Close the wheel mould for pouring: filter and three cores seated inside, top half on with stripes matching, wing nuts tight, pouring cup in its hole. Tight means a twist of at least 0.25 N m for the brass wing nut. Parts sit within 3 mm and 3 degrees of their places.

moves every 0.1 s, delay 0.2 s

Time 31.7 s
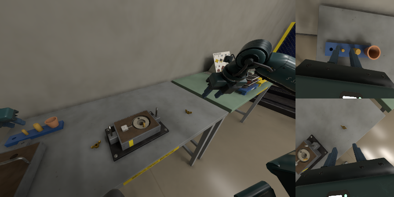C534 R574562345500590544600500500048e627542275 L338599336482588543592500539031e377566243

hold
hold
L501510500
L501519500
L501522500
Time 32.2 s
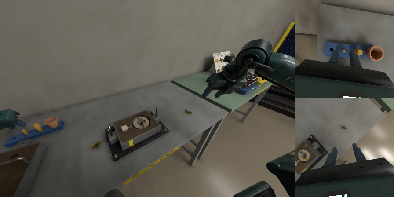C534 R574562345500590544600500500048e627542275 L338599336481588544592500539031e377567243

L500518500
L500511500
hold
hold
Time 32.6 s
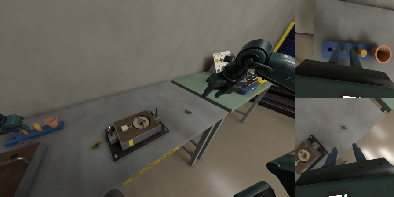C534 R574562345500590544600500500048e627542275 L338608336481588543592500539031e378569242

hold
L500499500500500500478
hold
hold
hold
